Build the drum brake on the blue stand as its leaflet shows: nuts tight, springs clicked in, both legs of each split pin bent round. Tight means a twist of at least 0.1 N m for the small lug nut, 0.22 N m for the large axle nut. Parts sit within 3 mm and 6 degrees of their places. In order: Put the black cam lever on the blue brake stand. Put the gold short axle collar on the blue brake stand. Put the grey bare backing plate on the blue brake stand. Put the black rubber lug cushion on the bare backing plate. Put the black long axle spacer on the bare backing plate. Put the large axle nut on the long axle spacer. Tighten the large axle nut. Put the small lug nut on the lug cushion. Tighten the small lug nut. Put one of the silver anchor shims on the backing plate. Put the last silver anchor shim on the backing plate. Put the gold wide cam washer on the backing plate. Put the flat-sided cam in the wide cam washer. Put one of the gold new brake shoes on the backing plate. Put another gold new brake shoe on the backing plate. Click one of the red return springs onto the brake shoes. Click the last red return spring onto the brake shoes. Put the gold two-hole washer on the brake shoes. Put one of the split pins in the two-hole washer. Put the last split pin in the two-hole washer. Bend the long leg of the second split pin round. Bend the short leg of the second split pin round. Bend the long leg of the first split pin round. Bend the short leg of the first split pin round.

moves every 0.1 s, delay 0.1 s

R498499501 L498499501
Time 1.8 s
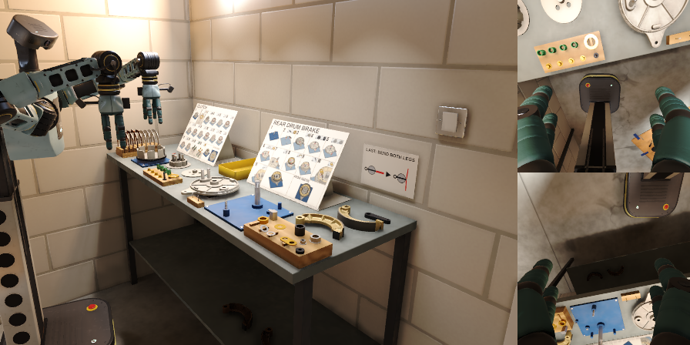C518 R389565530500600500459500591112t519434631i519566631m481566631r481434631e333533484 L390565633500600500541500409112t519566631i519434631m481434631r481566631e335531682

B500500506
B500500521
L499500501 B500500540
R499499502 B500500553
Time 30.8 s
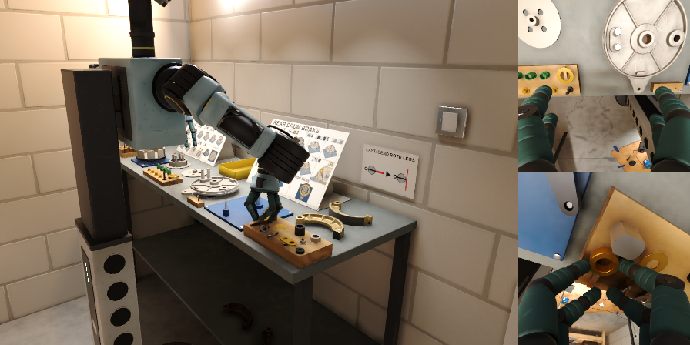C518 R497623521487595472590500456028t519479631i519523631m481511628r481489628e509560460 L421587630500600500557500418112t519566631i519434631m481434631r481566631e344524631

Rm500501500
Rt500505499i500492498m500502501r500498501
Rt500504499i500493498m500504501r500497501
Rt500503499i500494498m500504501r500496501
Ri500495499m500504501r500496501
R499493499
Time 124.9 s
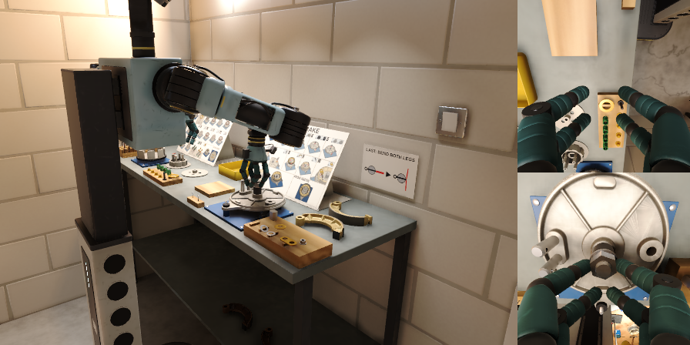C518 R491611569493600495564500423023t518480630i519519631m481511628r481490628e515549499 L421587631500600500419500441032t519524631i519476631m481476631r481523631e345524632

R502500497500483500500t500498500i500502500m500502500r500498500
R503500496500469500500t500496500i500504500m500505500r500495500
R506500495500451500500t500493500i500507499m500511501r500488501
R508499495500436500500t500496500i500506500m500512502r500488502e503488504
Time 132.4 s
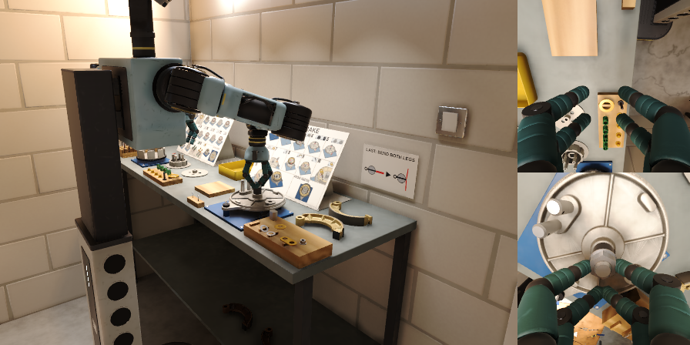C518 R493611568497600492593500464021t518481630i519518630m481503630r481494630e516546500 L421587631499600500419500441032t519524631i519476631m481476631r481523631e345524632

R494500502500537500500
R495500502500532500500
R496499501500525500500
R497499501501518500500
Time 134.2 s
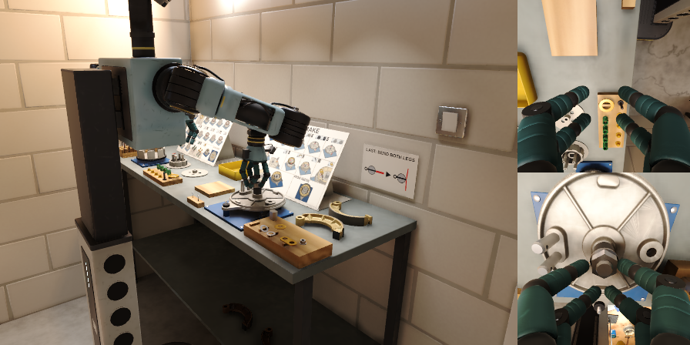C518 R491611569493600494567500426042t518470631i519528631m481520632r481479631e515549499 L421587631500600500419500441032t519524631i519476631m481476631r481523631e345524632

Ri500499500
hold
Ri500498500m500502500
hold
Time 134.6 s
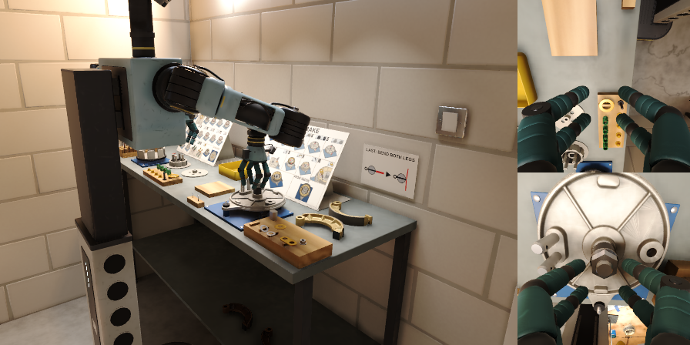C518 R491611569493600494567500426039t518472631i519527631m481527631r481472631e515549499 L421587631500600500419500441032t519524631i519476631m481476631r481523631e345524632

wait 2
R500499498500498500500t500502499i500497499m500496499r500504499
R501499498500494500500t500506499i500492498m500490498r500509498
R502499497500483500500t500502500i500497500m500496500r500503500
R504500496500471500500t500499501i500502501m500503501r500498501
R505500495501462500500m500505501e503491502
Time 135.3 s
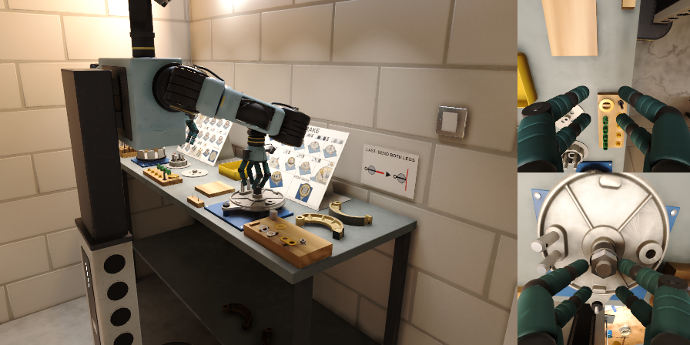C518 R491611569494600493574500432031t518476631i519523630m481522630r481477630e516549499 L421587631500600500419500441032t519524631i519476631m481476631r481523631e345524632

R506499495501457500500
R506499495500455500500
R506499496500455500500
R506499497500455500500
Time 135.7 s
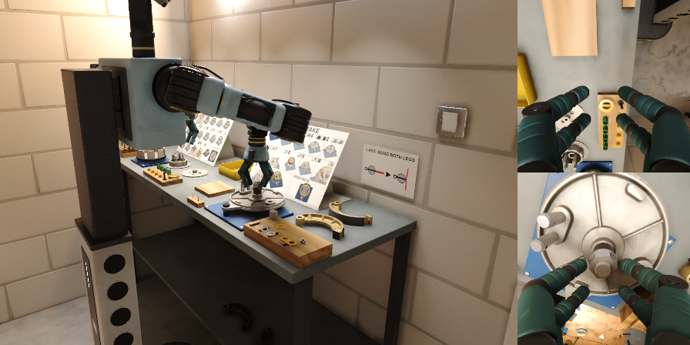C518 R493611568498600492596500473037t518474631i519526631m481526631r481474631e517546499 L421587631500600500419500441032t519524631i519476631m481476631r481523631e345524632

R506499499500458500500
R505499499500469500500
hold
hold
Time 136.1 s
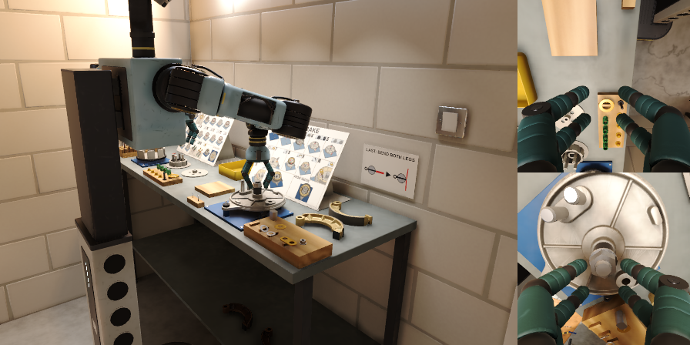C518 R495611568501600491599500515037t518474631i519527631m481526631r481474631e517545500 L421587631500600500419500441032t519524631i519476631m481476631r481523631e345524632

hold
hold
hold
Rt500506500i500495500m500495500r500505500
hold
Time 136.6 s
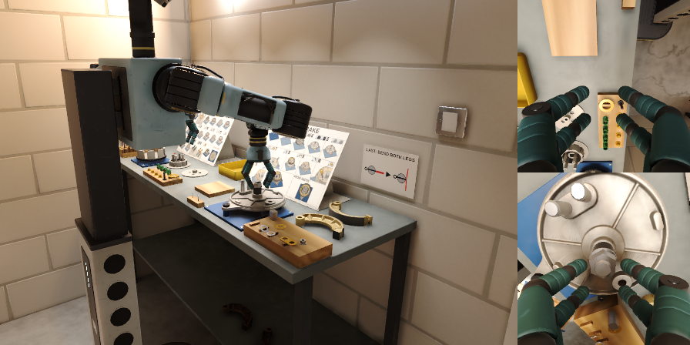C518 R496611568502600491598500518035t518475631i519526631m481525631r481475631e517545500 L421587631500600500419500441032t519524631i519476631m481476631r481523631e345524632

Rt500506500i500495500m500495500r500505500
Rt500506500i500495500m500495500r500505500
Rt500501500i500495500m500495500r500505500
Ri500495500m500495500r500505500
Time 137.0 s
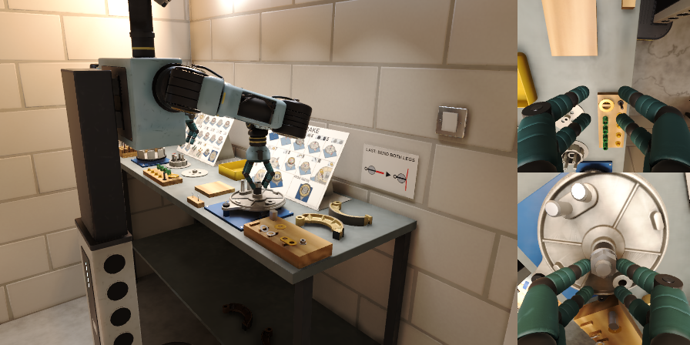C518 R495611568502600491598500518025t518480632i519520631m481518631r481482631e517545500 L421587631500600500419500441032t519524631i519476631m481476631r481523631e345524632

Ri500500499m500495500r500505500
Rm500495500r500505500
Ri500501500m500495500r500505500
Rm500495500r500505500
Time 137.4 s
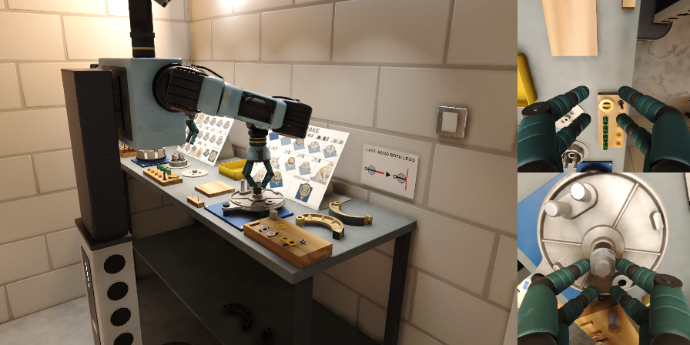C518 R495611568501600491598500518026t518479632i519521631m481513631r481487631e517545500 L421587631500600500419500441032t519524631i519476631m481476631r481523631e345524632

Rm500495500r500505500
Rm500495500r500505500
Rm500495500r500505500
Rt500502499i500498499m500499499r500501499
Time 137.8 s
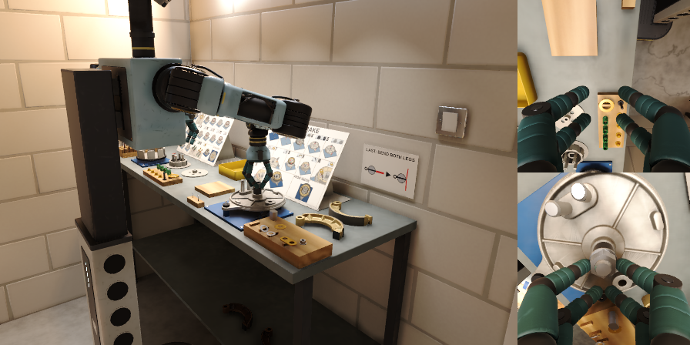C518 R495611568501600491598500518026t518479632i519521631m481507631r481493631e517545500 L421587631500600500419500441032t519524631i519476631m481476631r481523631e345524632

Rt500510497i500487496m500489495r500511495
Rt500517493i500476490m500479488r500521488
Rt500522491i500470486m500473483r500527483
Ri500471485
Ri500471485
R499499499501504500500
R498499499501509500500e500499501
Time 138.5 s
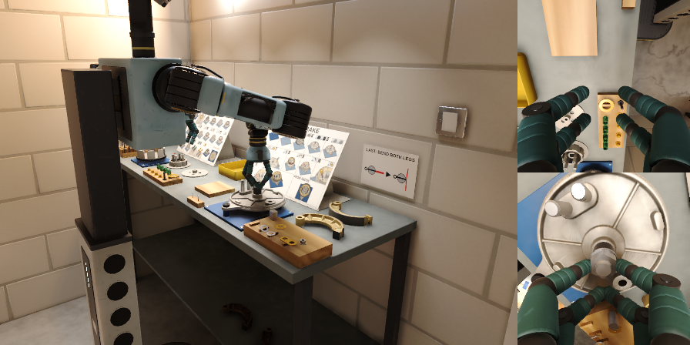C518 R495611568502600491598500517021t518482631i519518631m481505630r481495630e517545500 L421587631500600500419500441032t519524631i519476631m481476631r481523631e345524632

R497499498501518500500
R495499499500528500500
R494499499500539500500
R493499500500547500500
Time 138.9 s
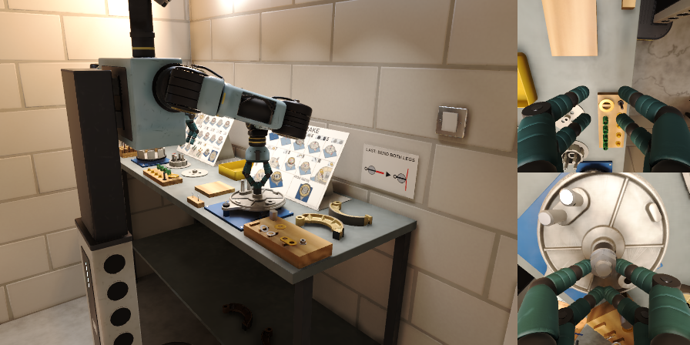C518 R494611568499600491600500491021t518482631i519518631m481505630r481495630e517546500 L421587631500600500419500441032t519524631i519476631m481476631r481523631e345524632

R493499501500547500500e498506498
R494499501501544500500e499505498
R495499501501538500500
R496499501501533500500
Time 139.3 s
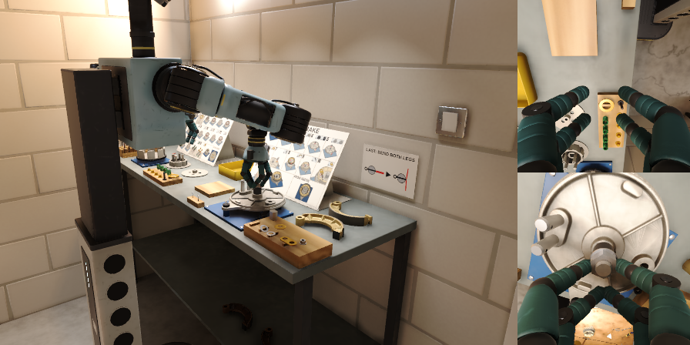C518 R492611568495600493584500445021t518482631i519518631m481505630r481495630e516548499 L421587631500600500419500441032t519524631i519476631m481476631r481523631e345524632

R497499501500525500500
R498499501500519500500
R498499500500511500500
hold
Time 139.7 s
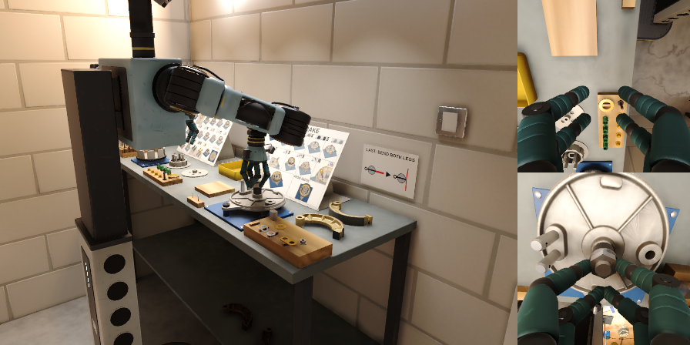C518 R491611569494600494568500426021t518482631i519518631m481505630r481495630e516549499 L421587631500600500419500441032t519524631i519476631m481476631r481523631e345524632

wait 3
Rt500510496i500484494m500486493r500514493
Rt500499500i500499500m500501500r500499500
Rt500498500i500502500m500502500r500498500
Rt500496500i500504500m500504500r500496500
Rt500490500i500510500m500515500r500485500
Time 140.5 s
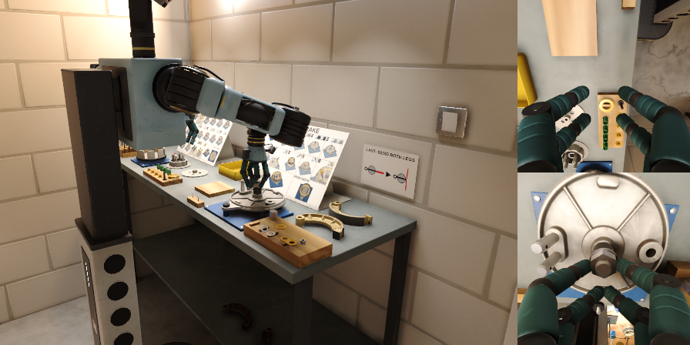C518 R491611569494600494567500426026t518479631i519521631m481508630r481492630e516549499 L421587631500600500419500441032t519524631i519476631m481476631r481523631e345524632

Rt501489500i500512499m500519500r500481500
Rt501496500i500506500
Ri500499500m500509500
Ri500497500r500496500
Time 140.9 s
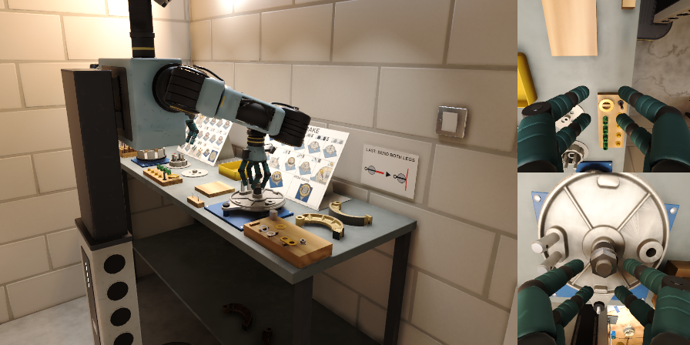C518 R491611569494600494567500426042t519471631i519530631m481525631r481475631e516549499 L421587631500600500419500441032t519524631i519476631m481476631r481523631e345524632

hold
Rt500501500
Rm500501500
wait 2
R500499498500498500500t500502500i500497500m500497500r500503500
R501499498500495500500t500505499i500492499m500492499r500508499
R502499497500483500500t500502500i500497500m500498500r500502500
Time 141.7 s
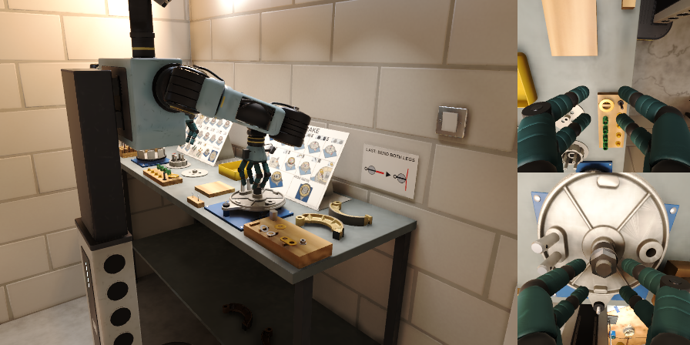C518 R491611569494600494568500426037t519473631i519526631m481526631r481475631e516549499 L421587631500600500419500441032t519524631i519476631m481476631r481523631e345524632

R504500496500471500500t500499500i500501500m500502500r500497500
R505500495500460500500m500504501
R506500495500453500500r500497501e503490502
R507500496500450500500e503489502
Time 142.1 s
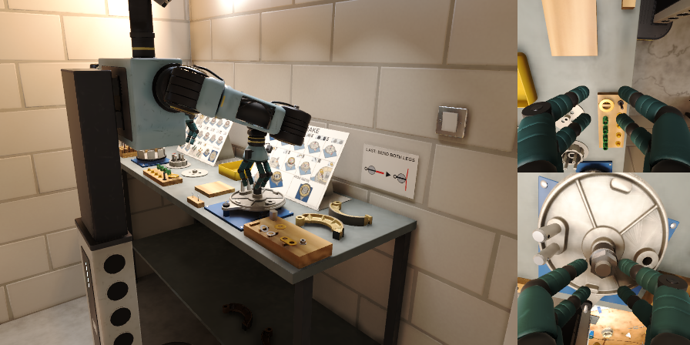C518 R492611568496600493587500451035t519474631i519525631m481526631r481474630e516548499 L421587631500600500419500441032t519524631i519476631m481476631r481523631e345524632

R507499497500449500500e503488503
R507499498500451500500
R507499498500455500500
R505500498500468500500
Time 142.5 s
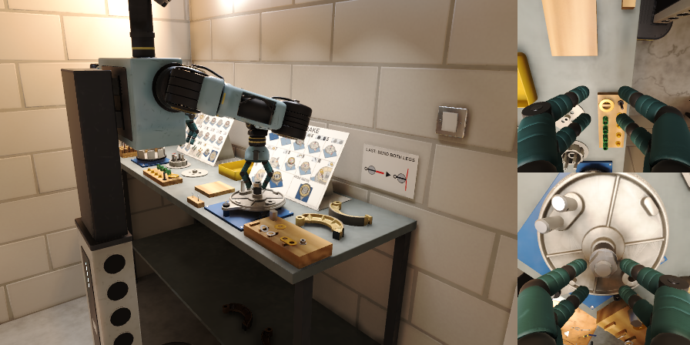C518 R495611568500600492600500504036t519474631i519526631m481526631r481474631e517544500 L421587631500600500419500441032t519524631i519476631m481476631r481523631e345524632

hold
hold
R500499499
hold
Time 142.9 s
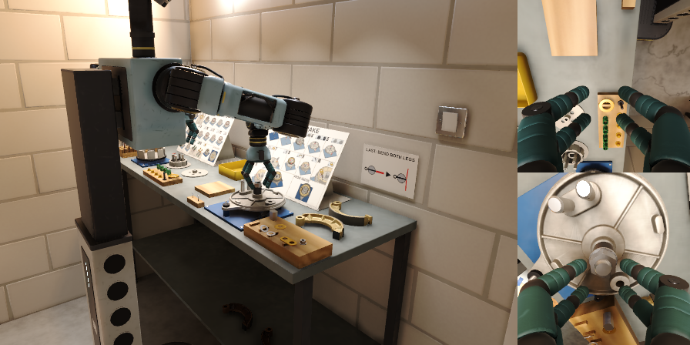C518 R496611568502600492597500525036t519474631i519526631m481526631r481474631e517544500 L421587631500600500419500441032t519524631i519476631m481476631r481523631e345524632

hold
Rt500504501i500496501m500495500r500505500
hold
Rt500505500i500496500m500495500r500505500
Rt500506500i500495500m500495500r500505500
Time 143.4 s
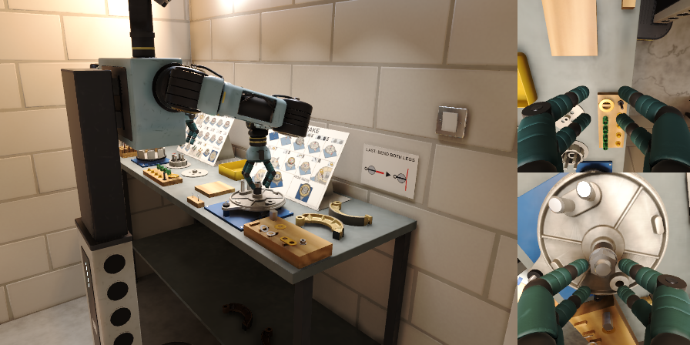C518 R496611568502600492597500525029t519477631i519523631m481522631r481478631e517544500 L421587631500600500419500441032t519524631i519476631m481476631r481523631e345524632

Rt500506500i500494500m500495500r500505500
Rt500501500m500495500r500505500
Ri500499500m500495500r500505500
Ri500500499m500495500r500505500
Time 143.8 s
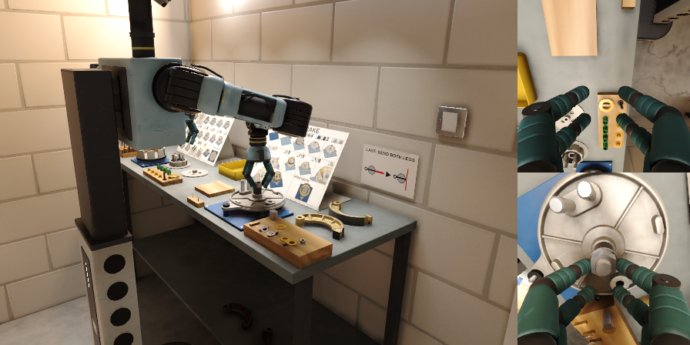C518 R496611568502600492597500525024t519479632i519520632m481517631r481483631e517544500 L421587631500600500419500441032t519524631i519476631m481476631r481523631e345524632

Rm500495500r500505500
Rm500495500r500505500
Rm500495500r500505500
Rm500495500r500505500
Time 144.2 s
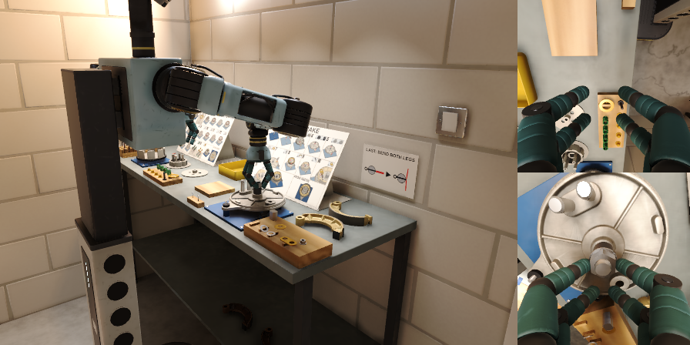C518 R496611568502600492597500525026t519479632i519521631m481511631r481489631e517544500 L421587631500600500419500441032t519524631i519476631m481476631r481523631e345524632

Rm500495500r500505500
Rm500495500r500505500
Rt500509497i500489496m500490495r500510495
Rt500516494i500478491m500480488r500520488
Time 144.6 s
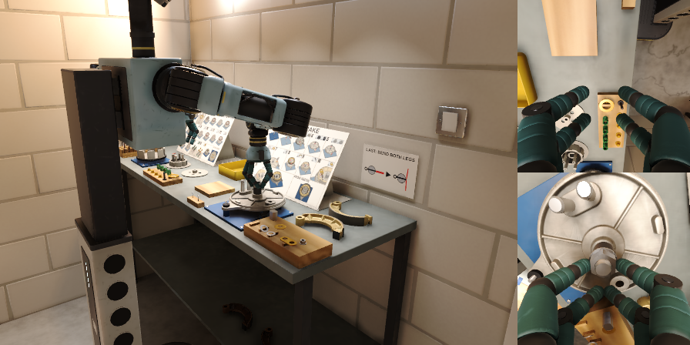C518 R496611568502600492597500525021t519481630i519519630m481505630r481495630e517544500 L421587631500600500419500441032t519524631i519476631m481476631r481523631e345524632

Rt500521490i500470485m500473481r500527481
Rt500520491i500471486
Rm500474483
R499499499500504500500i500471486m500475483r500525483
R499499499500509500500
R497499498500519500500
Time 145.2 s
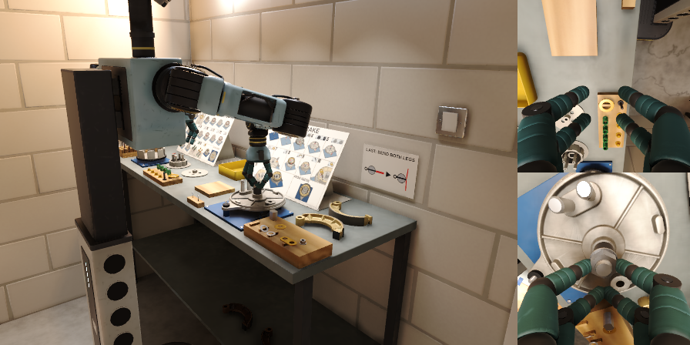C518 R496611568502600491598500522021t519482630i519519630m481505630r481495630e517544500 L421587631500600500419500441032t519524631i519476631m481476631r481523631e345524632

R496499498500527500500
R495499499501529500500
R496499499501528500500
R496499499501529500500e499503500
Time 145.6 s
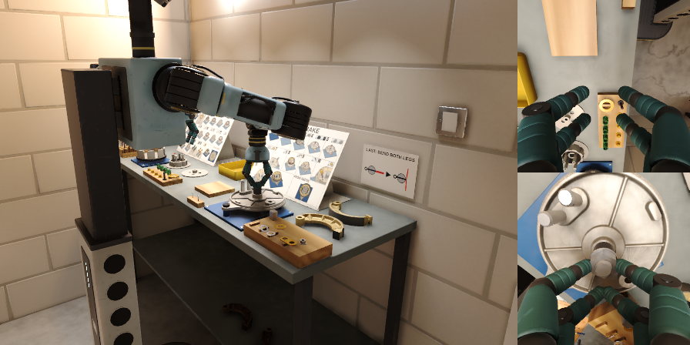C518 R494611568500600491600500493021t518482630i519519630m481505630r481495630e517546499 L421587631500600500419500441032t519524631i519476631m481476631r481523631e345524632

R495499500500532500500e499502500
R495499500500533500500
R495499501500531500500
R496499500500525500500
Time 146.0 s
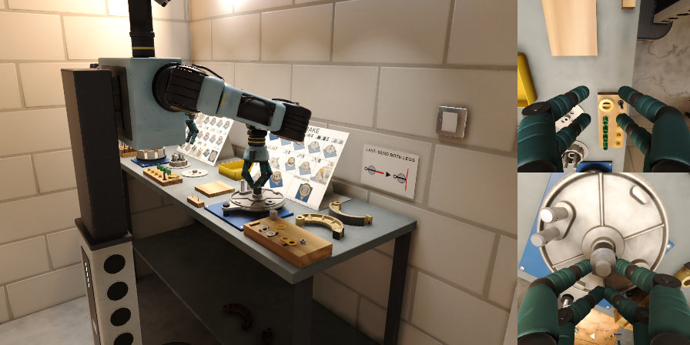C518 R493611568497600492592500460021t518482630i519518630m481505630r481495630e516547499 L421587631500600500419500441032t519524631i519476631m481476631r481523631e345524632

R497499500500519500500
R498499500501512500500
R499499499
hold
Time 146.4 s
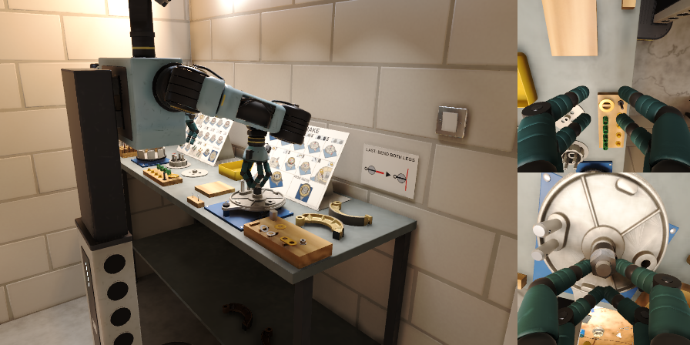C518 R492611568496600493584500446021t518482630i519519630m481505630r481495630e516548499 L421587631500600500419500441032t519524631i519476631m481476631r481523631e345524632

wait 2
Rt501510497i500484495m500486493r500514493
Rt500499500i500499500m500501500r500501500
Rt500498500i500502500m500502500r500498500
Rt500496500i500504500m500504500r500496500
Rt500490500i500510500m500515500r500484500
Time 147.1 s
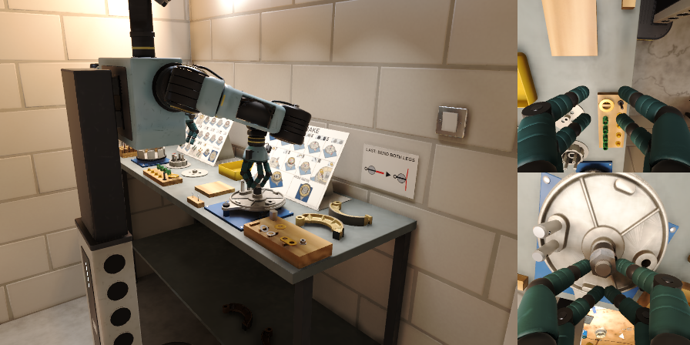C518 R492611568495600493584500445027t518479631i519521631m481508631r481493631e516548499 L421587631500600500419500441032t519524631i519476631m481476631r481523631e345524632

Rt501489500i500512500m500519500r500481500
Rt501495500i500506500r500484500
Rt501501500i500499500m500509500
Ri500497500r500496500
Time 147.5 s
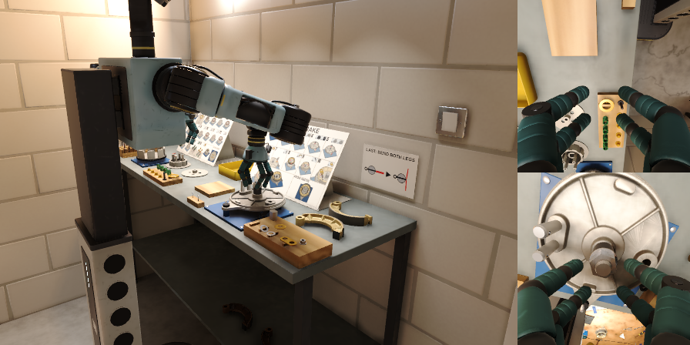C518 R492611568495600493583500445042t519471631i519529631m481526631r481474631e516548499 L421587631500600500419500441032t519524631i519476631m481476631r481523631e345524632

Rr500498500
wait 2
R500494499m500501500
R500489497500498500500
R505484488501490500500
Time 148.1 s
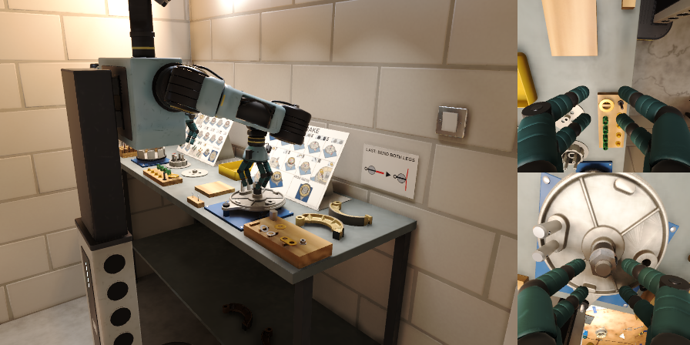C518 R492610568495600493583500445039t519472631i519528631m481527631r481473631e516547499 L421587631500600500419500441032t519524631i519476631m481476631r481523631e345524632

R511484475501480500500
R518489462501469500500
R522495453501461500500e511486456
R524501448501456500500e509486450
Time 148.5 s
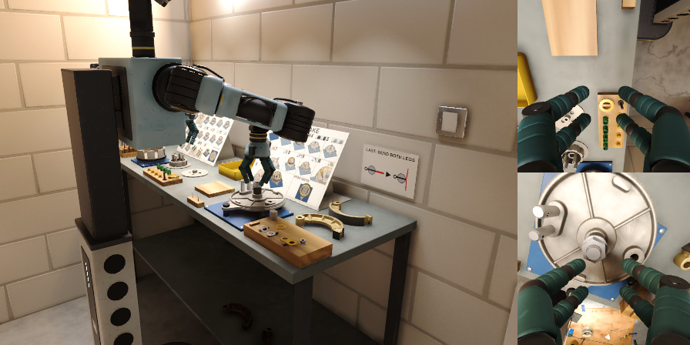C518 R496606561497600494594500465039t519472631i519528631m481527631r481473631e519544489 L421587631500600500419500441032t519524631i519476631m481476631r481523631e345524632

R525504447501454500500e506485447
R525505447501453500500
R525506446501453500500
R526506446501453500500
